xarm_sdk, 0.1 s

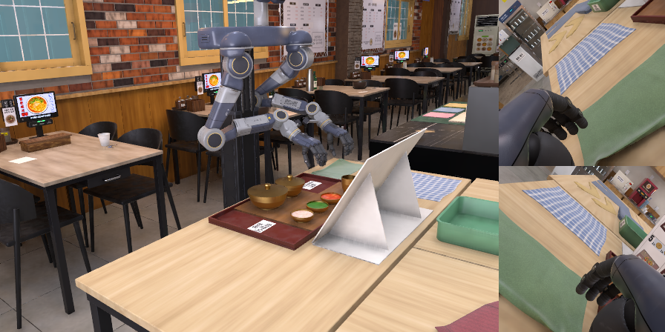R 307 -8 48, 25 3 -97, 96 12 25, 51, tips 15 14 125, 21 79 125, 4 80 125, -13 80 121, -28 81 109. L 307 188 48, 26 -3 -97, -96 11 -26, 50, tips 15 -14 125, 21 -79 125, 4 -80 125, -13 -80 122, -28 -82 109. Base. Camera 1225 -1452 547, -64 72 -28, 75 66 -4
right.set_servo_cartesian([307.5, -8.4, 47.8, 165.3, 0.2, 97.0])
right.set_gripper_position(447)
right.move_thumb(14.5, 14.0, 124.5)
right.move_index(21.2, 79.4, 125.4)
right.move_middle(4.1, 79.6, 125.2)
right.move_ring(-12.6, 80.3, 121.3)
right.move_little(-27.7, 81.0, 109.1)
left.set_servo_cartesian([306.7, 188.3, 47.8, -165.1, 0.0, -96.5])
left.set_gripper_position(444)
left.move_thumb(15.0, -14.5, 124.5)
left.move_index(20.9, -79.4, 125.4)
left.move_middle(4.2, -79.7, 125.3)
left.move_ring(-12.7, -80.2, 121.5)
left.move_little(-27.5, -82.0, 108.9)
base.move(0.0, 0.0, 0.0)

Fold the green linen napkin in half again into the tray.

right.set_servo_cartesian([315.6, -7.2, 63.3, 166.7, 0.8, 101.7])
right.set_gripper_position(464)
right.move_thumb(14.7, 12.8, 124.5)
right.move_index(21.2, 80.4, 125.4)
right.move_middle(4.2, 80.4, 125.2)
right.move_ring(-12.5, 81.1, 121.3)
right.move_little(-27.7, 83.0, 109.1)
left.set_servo_cartesian([308.0, 187.9, 63.6, -166.8, 0.5, -101.1])
left.set_gripper_position(461)
left.move_thumb(15.1, -13.3, 124.5)
left.move_index(20.9, -80.3, 125.4)
left.move_middle(4.2, -80.4, 125.2)
left.move_ring(-12.6, -81.1, 121.5)
left.move_little(-27.5, -82.7, 108.8)
base.move(0.0, 0.1, 0.0)
